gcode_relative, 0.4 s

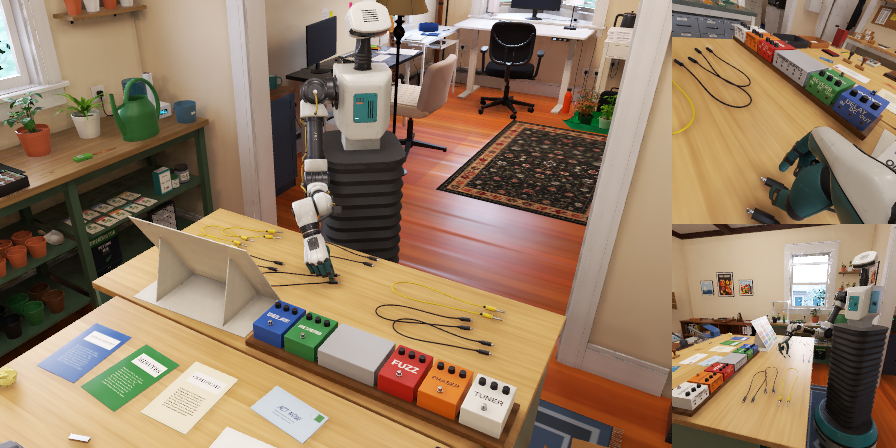R 562 -174 37, 1 37 -93, 100 -9 -2, 11, tips 15 28 124, 15 65 126, 7 44 75, -10 40 66, -21 39 60. Base. Camera 2079 -318 1051, -87 9 -48, 10 99 0

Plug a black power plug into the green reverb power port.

G91 G1 X0.2 Y-0.3 Z-10.1 A0.1 B-0.4 C0.0 S11.2
